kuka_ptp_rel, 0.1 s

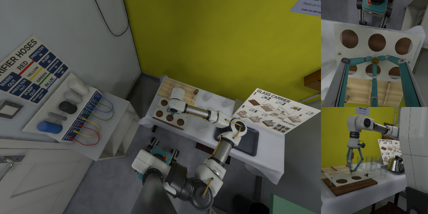R joints 92 17 -85 120 87 -96 29, 455 84 92, -1 0 -100, 28 96 0, 18, tips 0 -13 199, 13 9 199, -15 9 199. Torso joints 255. Base. Camera 135 23 994, 31 18 -93, 48 -88 0

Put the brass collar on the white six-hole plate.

PTP_REL {A1 -0.18, A2 0.02, A3 -0.17, A4 -0.07, A5 -0.26, A6 0.12, A7 -0.09}
GRIP(3.1)
